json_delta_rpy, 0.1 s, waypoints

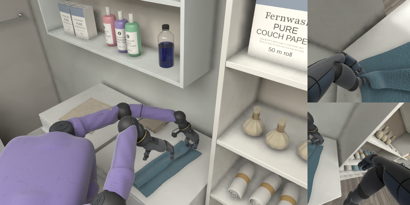R 489 73 321, 0 0 -100, 100 0 0, 83, tips 17 -11 104, 26 92 107, 7 92 107. L 675 400 42, -11 21 -97, -90 40 18, 0, tips 16 -28 106, 26 -44 106, 7 -44 106. Camera 478 -628 1062, 1 82 -57, 100 -4 -5

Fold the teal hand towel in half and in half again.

{"right": {"position": {"x": 0.2, "y": -0.1, "z": -0.2}, "rotation": {"roll": 0.2, "pitch": -0.2, "yaw": 0.0}}, "left": {"position": {"x": 9.7, "y": -5.4, "z": -9.1}, "rotation": {"roll": 0.3, "pitch": 0.0, "yaw": 0.0}, "thumb": {"thumb_x": 4.7, "thumb_y": -34.7, "thumb_z": -17.6}, "index": {"index_x": 0.0, "index_y": 20.8, "index_z": -13.8}, "middle": {"middle_x": 0.0, "middle_y": 11.8, "middle_z": -6.8}}}
